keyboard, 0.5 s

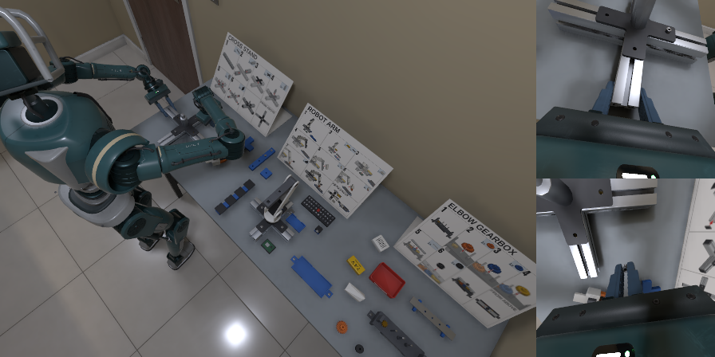R -192 1059 817, 5 99 14, 59 -15 79, 8. L -422 1135 934, 52 68 -52, -70 0 -71, 40. Base. Camera 1158, 5 89 45, 100 -5 0

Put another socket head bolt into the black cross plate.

R> a82 f3 w58 k7 q15 j2 x8 L> x12
